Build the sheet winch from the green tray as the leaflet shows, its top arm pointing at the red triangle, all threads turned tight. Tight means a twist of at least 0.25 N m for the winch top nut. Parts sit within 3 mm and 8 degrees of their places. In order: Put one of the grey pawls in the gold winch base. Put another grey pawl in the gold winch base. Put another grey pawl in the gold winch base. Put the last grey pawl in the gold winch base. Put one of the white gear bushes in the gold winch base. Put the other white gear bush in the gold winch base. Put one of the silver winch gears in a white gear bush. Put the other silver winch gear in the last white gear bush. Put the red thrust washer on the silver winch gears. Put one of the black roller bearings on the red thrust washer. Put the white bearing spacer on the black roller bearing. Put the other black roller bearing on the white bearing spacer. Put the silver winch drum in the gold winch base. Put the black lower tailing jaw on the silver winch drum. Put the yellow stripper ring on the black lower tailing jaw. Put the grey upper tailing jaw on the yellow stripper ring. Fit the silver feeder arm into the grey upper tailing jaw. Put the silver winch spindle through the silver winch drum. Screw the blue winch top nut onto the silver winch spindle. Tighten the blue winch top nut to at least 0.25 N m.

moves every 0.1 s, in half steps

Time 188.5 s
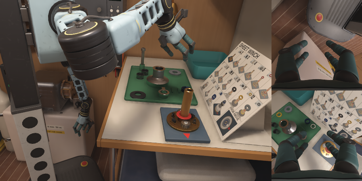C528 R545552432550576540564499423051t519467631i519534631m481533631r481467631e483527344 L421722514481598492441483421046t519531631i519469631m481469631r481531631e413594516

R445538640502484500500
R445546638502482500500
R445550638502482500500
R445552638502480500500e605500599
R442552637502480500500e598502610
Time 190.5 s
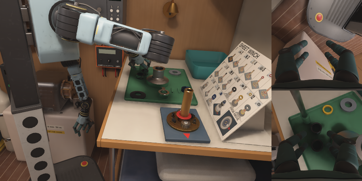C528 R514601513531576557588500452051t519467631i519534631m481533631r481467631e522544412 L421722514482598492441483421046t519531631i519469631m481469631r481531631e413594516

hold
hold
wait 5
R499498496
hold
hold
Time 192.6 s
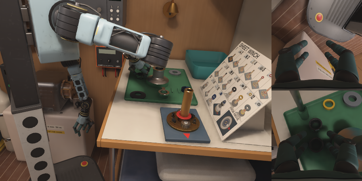C528 R514608513531576557588500452051t519467631i519534631m481533631r481467631e521547411 L421722514482598492441483421046t519531631i519469631m481469631r481531631e413594516

Re503492506
hold
hold
hold
hold
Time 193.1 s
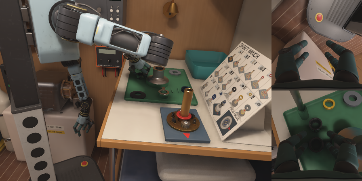C528 R514608513531576557588500452051t519467631i519534631m481533631r481467631e521546411 L421722514482598492441483421046t519531631i519469631m481469631r481531631e413594517

Rm500488500r500512500
hold
Rm500488500r500512500
Rm500487499r500512500
Rm500486498r500513499
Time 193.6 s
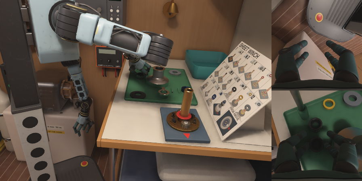C528 R514608513531576557588500452051t519467631i519534631m481526633r481473633e521546411 L421722514482598492441483421046t519531631i519469631m481469631r481531631e413594517

hold
hold
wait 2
R500488500
R500472498
R504438487500502500500
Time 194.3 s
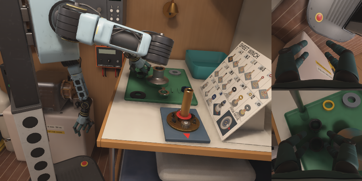C528 R514606513531576557588500452051t519467631i519534631m481526633r481472633e521546411 L421722514482598492441483421046t519531631i519469631m481469631r481531631e413594517

R508406472500506500500
R518390447500508500500
R526388423500510500500
R537402399500512500500
R542416382500514500500
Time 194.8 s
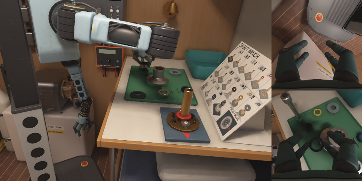C528 R519585499534576555585501447051t519467631i519534631m481526633r481472633e523536399 L421722514482598492441483421046t519531631i519469631m481469631r481531631e413594517

R546434369498516498500
R550446365498518498500
R551456360498518498500
R551462358500518500500
R551466358500518500500
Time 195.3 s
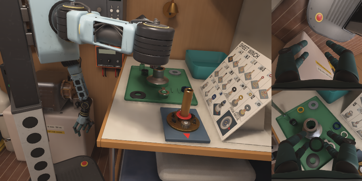C528 R530575472540576551578500438051t519467631i519534631m481526633r481472633e513530371 L421722514481598492441483421046t519531631i519469631m481469631r481531631e413594517

R551468358500518500500
R553468358500518500500
R552470356498518500500
R552468356498518500500
R550470357498518500500e382500433
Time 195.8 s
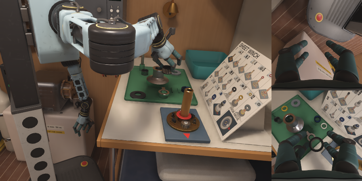C528 R541569443546576546570500429051t519467631i519534631m481526633r481472633e491527348 L421722514482598492441483421046t519531631i519469631m481469631r481531631e413594517

R551470358500518498500e387506449
R551472358500516498500e397510459
R551478360500514500500e409508472
R548484367500512500500e424506479
R538494393500510500500e446506488
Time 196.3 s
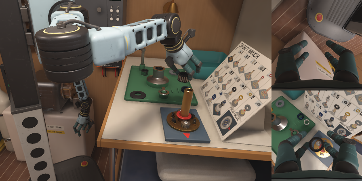C528 R552565415550576541563501422051t519467631i519534631m481526633r481472633e471528340 L421722514482598492441483421046t519531631i519469631m481469631r481531631e413594517

R524504423
R513508455
R506508477
R502504490498502498500
hold
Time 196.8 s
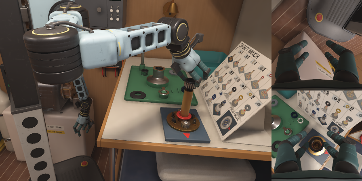C528 R555567407551576540561500421051t519467631i519534631m481526633r481472633e466529339 L421722514482598492441483421046t519531631i519469631m481469631r481531631e413594517

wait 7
R496498503
hold
hold
hold
R494506501502500502500
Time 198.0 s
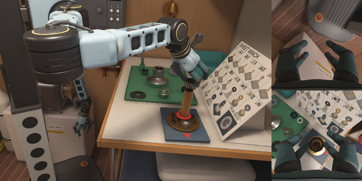C528 R555567407552576539561500421051t519467631i519534631m481526633r481472633e466529339 L421722514482598492441483421046t519531631i519469631m481469631r481531631e413594517

R494514499
R494522499502500502500
R496532501
R496550501
R496572501
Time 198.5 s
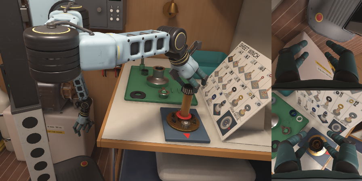C528 R554574407551576540561501421051t519467631i519534631m481526633r481472633e465528339 L421722514482598492441483421046t519531631i519469631m481469631r481531631e413594517

R496592501
R496604501e517502503
R496598501e521506503
R496584501
R496558501
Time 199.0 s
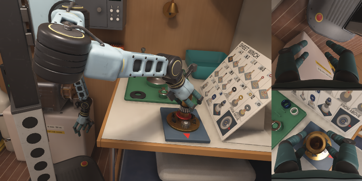C528 R554593407551576540561501421051t519467631i519534631m481526633r481472633e468529340 L421722514481598492441483421046t519531631i519469631m481469631r481531631e413594517

R496536501
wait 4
Rm500490498r500510498
R498500500m500497500r500503500
Rt500499500i500501500m500501500r500499500
R498496500t500496500i500504500m500503500r500497500
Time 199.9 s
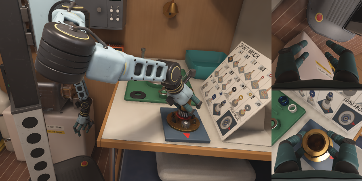C528 R554596407551576540561501421051t519466631i519534631m481527633r481472634e470529340 L421722514482598492441483421046t519531631i519469631m481469631r481531631e413594518

R498488500t500499500i500501500r500497499
R498472502t500501500i500499500
R499436504500504500500m500506499r500494499
R499398508498506502500t500502500m500506499r500495499
R503372518497512505500m500505498r500497499e500504500
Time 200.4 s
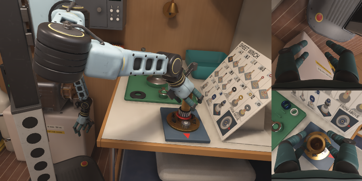C528 R555588407551576539560501420052t519466631i519534631m481532633r481466633e468528340 L421722514481598492441483421046t519531631i519469631m481469631r481531631e413594518

R508364535495516505500m500502499r500500499
R520390566495520505500m500500499
R531430596495522507500r500501499
R540488613495524507500r500501499
R541538621495524509500m500499500
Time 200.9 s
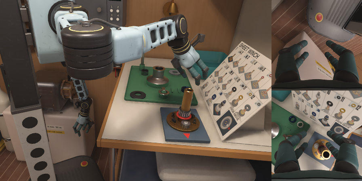C528 R559570420552580530549501413051t519467631i519534631m481534631r481466631e483528344 L421722514482598492441483421046t519531631i519469631m481469631r481531631e413594518

R539574619495524509500
R536594614495524507500
R533604610495524507500
R533608608497524507500e601524616
R533610606497522507500 Le500500490
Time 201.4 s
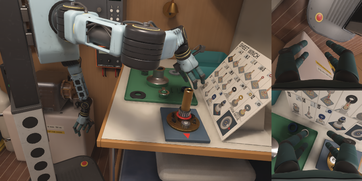C528 R568587443550585518533501406051t519467631i519534631m481533631r481467631e509530364 L421722514481598492441483421046t519531631i519469631m481469631r481531631e413594518

R530606603497518507500
R523588583499512504500
R518566564498508502500
R510542539
R503526522
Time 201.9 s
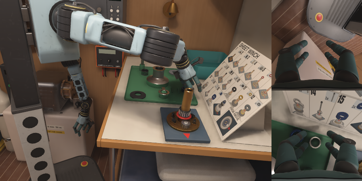C528 R573604459548587512524500403051t519467631i519534631m481533631r481467631e519536384 L421722514481598492441483421046t519531631i519469631m481469631r481531631e413594516

hold
hold
hold
R498500500
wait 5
R500498498
hold
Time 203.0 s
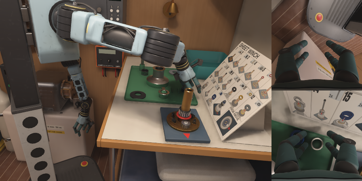C528 R574606460548587512524500403051t519467631i519534631m481533631r481467631e520537385 L421722514482598492441483421046t519531631i519469631m481469631r481531631e413594516

hold
hold
R496506501
R496512499500502500500
R496522499
R498526498
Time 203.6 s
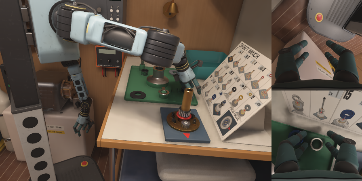C528 R574607460548587512523500403051t519467631i519534631m481533631r481467631e520537385 L421722514482598492441483421046t519531631i519469631m481469631r481531631e413594516

R498524498
R498516500
hold
hold
hold
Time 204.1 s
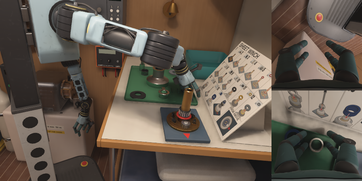C528 R574611460548587511523500403051t519467631i519534631m481533631r481467631e520539386 L421722514482598492441483421046t519531631i519469631m481469631r481531631e413594516

hold
Rm500493500r500508500
Rm500490500r500509501
Rm500490500r500509501
R498500500m500490500r500509500
Rm500489499r500510499
Rr500511499
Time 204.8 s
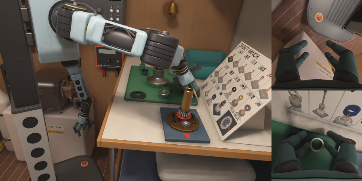C528 R574611460548587511523500403051t519467631i519534631m481527632r481474632e520539386 L421722514482598492441483421046t519531631i519469631m481469631r481531631e413594516

Rm500489498
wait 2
R498492498
R497480496
R493450479500504498500
R483422458500508498500
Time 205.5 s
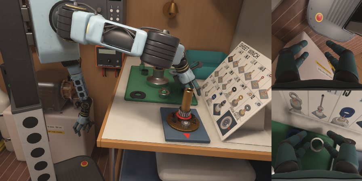C528 R573606458549587511522500402051t519467631i519534631m481527633r481474633e519538385 L421722514481598492441483421046t519531631i519469631m481469631r481531631e413594516

R475404433500514498500
R468398414500520500500
R464398400500524500500
R463400394500528500500
R461404391498528502500
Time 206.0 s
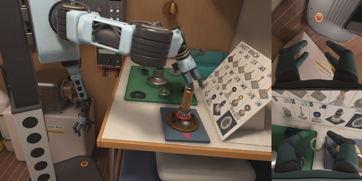C528 R567587440551586505508501400051t519467631i519534631m481527633r481474633e512531369 L421722514481598492441483421046t519531631i519469631m481469631r481531631e413594516

R460406387498530502500
R460408385498530502500
R457412383498530500500
R455424380498526500500
R457440381498524500500
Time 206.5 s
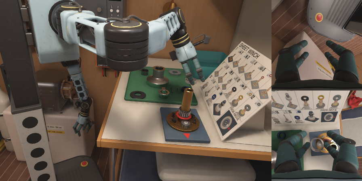C528 R559569416550586495489501401051t519467631i519534631m481527633r481474633e498527353 L421722514481598492441483421046t519531631i519469631m481469631r481531631e413594516

R465470404498518502500
R475498433500512502500
R484512464
R491514483498504500500
R495508495
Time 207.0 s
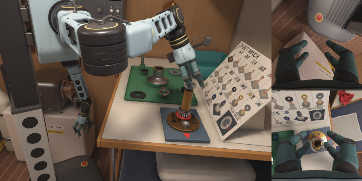C528 R556569405549587491482500402051t519467631i519534631m481527633r481474633e487527346 L421722514481598492441483421046t519531631i519469631m481469631r481531631e413594516

hold
hold
hold
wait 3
R496506503502500500500
R496516503
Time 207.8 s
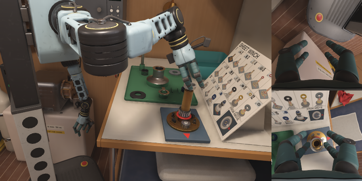C528 R556570405549587491481500402051t519467631i519534631m481527633r481474633e487527346 L421722514481598492441483421046t519531631i519469631m481469631r481531631e413594516

R496528503
R498538502
R498560502
R498580500
R496590501
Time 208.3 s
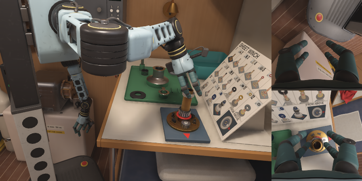C528 R556579405549587491481501402051t519467631i519534631m481527633r481474633e487527346 L421722514481598492441483421046t519531631i519469631m481469631r481531631e413594516

R494586501
R494564501
R496542501
hold
hold
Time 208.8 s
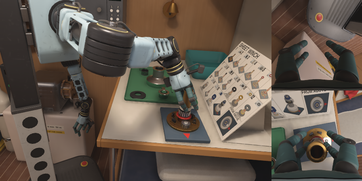C528 R556592405549587491481501402051t519467631i519534631m481527633r481474633e489528347 L421722514482598492441483421046t519531631i519469631m481469631r481531631e413594516

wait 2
R498500500m500495499r500505499
Rm500501500r500501500
Rt500498500i500502500m500502500r500498500
R496498501m500503500r500497500
R496486501t500501500i500499500
R496466501t500501500i500499500
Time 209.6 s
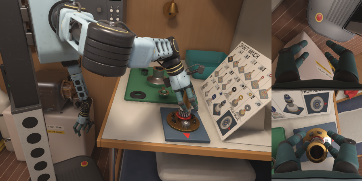C528 R556592405549587491481501402052t519466631i519534631m481530633r481471633e489528347 L421722514481598492441483421046t519531631i519469631m481469631r481531631e413594516

R497426505m500506499r500492499e491502495
R496390511i500499500m500504499r500494498
R492364524r500496498
R486358541r500500499
R478366568500496498500m500500499
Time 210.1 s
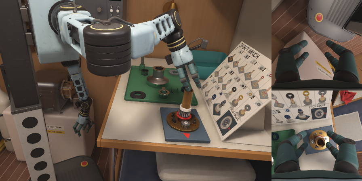C528 R555569410549587492482501402051t519467631i519533631m481534632r481466631e489527347 L421722514482598492441483421046t519531631i519469631m481469631r481531631e413594517

R470386594500492498500
R462424621499480496500
R459460640499470494500
R455498651499458492500e576484575
R455522651498450490500
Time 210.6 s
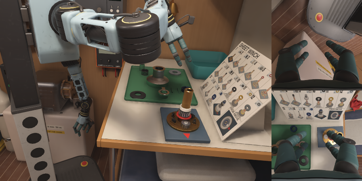C528 R548558435553585500499501400051t519467631i519533631m481534631r481467631e504524359 L421722514481598492441483421046t519531631i519469631m481469631r481531631e413594517

R453540651500444490500
R452548649502438490500
R452552649504434489500
R452554649506430489500
R452554649508428489500e537518571
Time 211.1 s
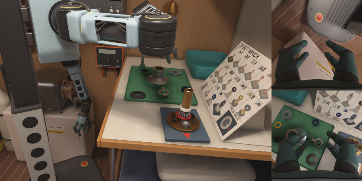C528 R540568466554580524541500409051t519467631i519533631m481534631r481467631e516525375 L421722514482598492441483421046t519531631i519469631m481469631r481531631e413594517

R452554649508426489500
R452554647510426488500
R452554645511428490500
R452556645513430490500
R453558643513432492500e517532582
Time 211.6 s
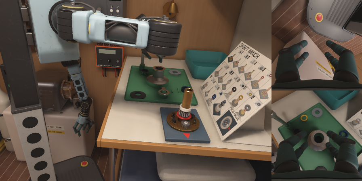C528 R530578496541575552579500439051t519467631i519533631m481534631r481467631e522530391 L421722514482598492441483421046t519531631i519469631m481469631r481531631e413594517

R455564641513434494500
R456570636511438494500
R459580628511446494500
R465586613512454496500
R472580581510466496500
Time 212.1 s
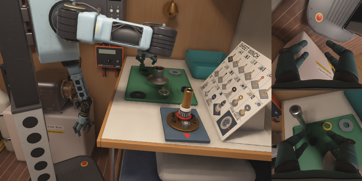C528 R522594523519570569596500473051t519467631i519533631m481534631r481467631e523538409 L421722514482598492441483421046t519531631i519469631m481469631r481531631e412594517

R483564549508476499500
R492544524504486499500
R497528509502492500500
R498516502
hold
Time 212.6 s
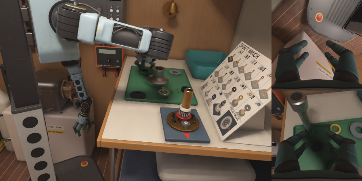C528 R520601527513568572598500482051t519467631i519533631m481534631r481467631e522543415 L421722514482598492441483421046t519531631i519469631m481469631r481531631e412594517

hold
hold
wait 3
R498506498
R497514496
R497524496
